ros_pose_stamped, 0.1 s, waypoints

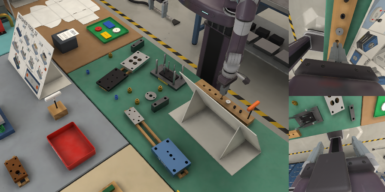R 333 -101 1152, 0 0 -100, 0 -100 0, 94. L 318 402 931, 0 0 -100, 100 1 0, 5. Base. Camera 1239 919 1974, -42 -53 -74, -78 62 0
right_pose: {position: {x: 0.3335, y: -0.1008, z: 1.1521}, orientation: {x: 1.000, y: 0.000, z: -0.001, w: 0.001}}
right_gripper: {position: 0.0940}
left_pose: {position: {x: 0.3175, y: 0.4018, z: 0.9310}, orientation: {x: -0.702, y: -0.712, z: 0.001, w: 0.001}}
left_gripper: {position: 0.0046}
base: {forward: 0.0000, left: 0.0000, turn_left: 0.000}

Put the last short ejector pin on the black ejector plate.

right_pose: {position: {x: 0.3334, y: -0.1016, z: 1.1521}, orientation: {x: 1.000, y: 0.000, z: 0.000, w: 0.000}}
left_pose: {position: {x: 0.3175, y: 0.4018, z: 0.9610}, orientation: {x: -0.701, y: -0.713, z: 0.001, w: 0.003}}
left_gripper: {position: 0.0000}
